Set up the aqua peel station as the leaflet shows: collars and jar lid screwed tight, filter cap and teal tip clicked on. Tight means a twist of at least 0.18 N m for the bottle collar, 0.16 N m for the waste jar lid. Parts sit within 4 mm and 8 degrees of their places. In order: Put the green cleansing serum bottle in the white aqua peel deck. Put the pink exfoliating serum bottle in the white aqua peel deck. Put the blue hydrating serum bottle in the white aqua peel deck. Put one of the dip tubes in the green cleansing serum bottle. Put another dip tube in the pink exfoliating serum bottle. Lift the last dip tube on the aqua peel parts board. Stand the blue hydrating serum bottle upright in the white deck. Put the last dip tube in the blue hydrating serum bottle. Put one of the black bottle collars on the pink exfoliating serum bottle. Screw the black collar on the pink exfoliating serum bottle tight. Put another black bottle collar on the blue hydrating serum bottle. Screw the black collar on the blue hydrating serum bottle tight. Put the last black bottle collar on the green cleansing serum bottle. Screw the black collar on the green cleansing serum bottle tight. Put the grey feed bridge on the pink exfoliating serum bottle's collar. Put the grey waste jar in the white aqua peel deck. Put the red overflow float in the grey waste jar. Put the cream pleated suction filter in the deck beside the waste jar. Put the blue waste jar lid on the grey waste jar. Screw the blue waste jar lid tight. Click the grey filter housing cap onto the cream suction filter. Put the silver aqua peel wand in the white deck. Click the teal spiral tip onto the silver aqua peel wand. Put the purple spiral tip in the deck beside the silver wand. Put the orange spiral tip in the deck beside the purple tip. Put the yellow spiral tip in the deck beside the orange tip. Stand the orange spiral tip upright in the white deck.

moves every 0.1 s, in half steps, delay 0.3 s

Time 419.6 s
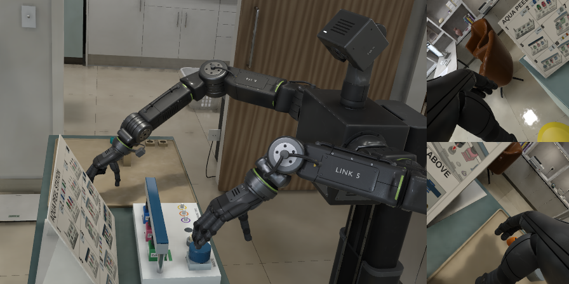C523 R436694603500600500407501463066t513500605i520578605m505579605r492534555l482533550e512617652 L518637460500600500598500522080t513510603i518411604m503410605r489410602l476412586e612597440

hold
B500497502
B501488505
B501476510
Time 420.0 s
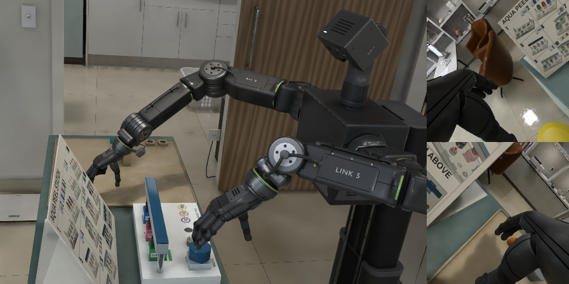C523 R436694603500600500407501463066t513500605i520578605m505579605r492534555l482533550e512617652 L518637460500600500598500522080t513510603i518411604m503410605r489410602l476412586e612597440

B502464516
B503454520
B504447523
B504442525
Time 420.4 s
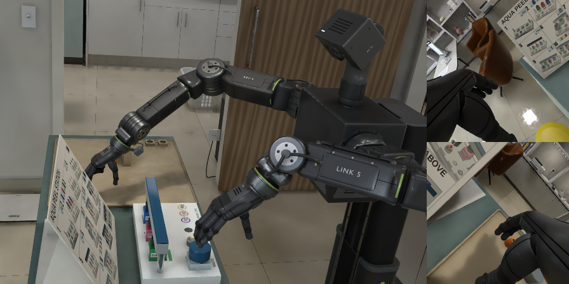C523 R433694606500600501408501461066t513500605i520578605m505579605r492534555l482533550e507617658 L519638466500600501597500525080t513510603i518411604m503410605r489410602l476412586e613597450

B504439527
B504439527
B504442526
B504446524
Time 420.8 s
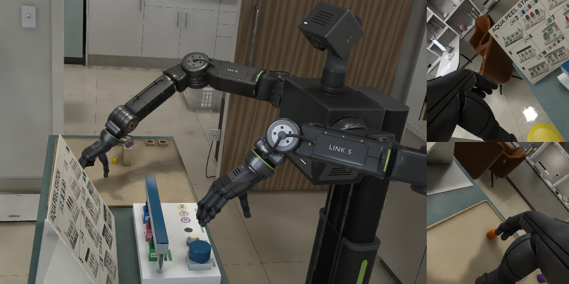C523 R423694618500600500411501454066t513500605i520578605m505579605r492534555l482533550e493617674 L519637484500600500595500532080t513510603i518411604m503410605r489410602l476412586e615597474

B503453521
B502463516
B501474511
B501485507
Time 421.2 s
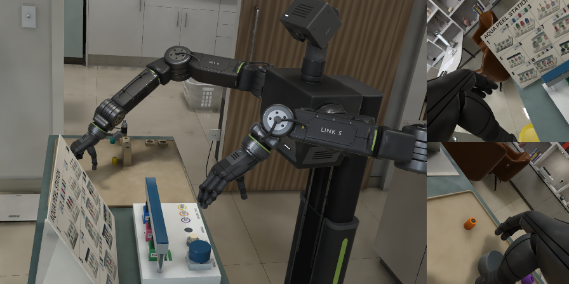C523 R412694627501600500415500447066t513500605i520578605m505579605r492534555l482533550e478617688 L518637501500600500592500539080t513510603i518411604m503410605r489410602l476412586e615597498

hold
hold
hold
hold
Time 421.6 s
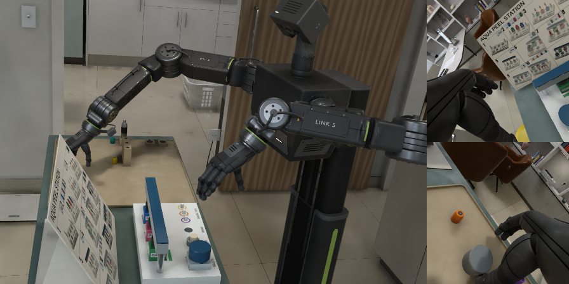C523 R409694629500600500416500445066t513500605i520578605m505579605r492534555l482533550e473617692 L517637506500600500591500541080t513510603i518411604m503410605r489410602l476412586e614598505

hold
R503510508
R506520508e500518503
R506532505500502500500e500532503 Le497496500
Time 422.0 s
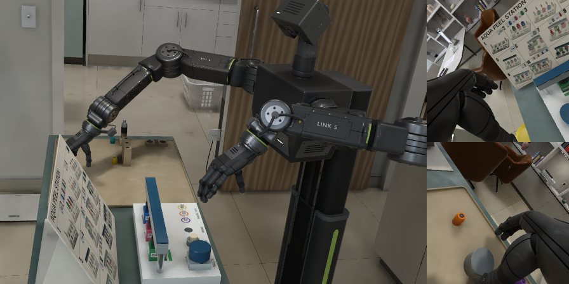C523 R409694629500600500416501445066t513500605i520578605m505579605r492534555l482533550e474617692 L518637506500600500591500541080t513510603i518411604m503410605r489410602l476412586e614597505

R504536504
R503534506
R502528504t500501500i500498500m500497500
R502518504t500507500i500492500m500492500
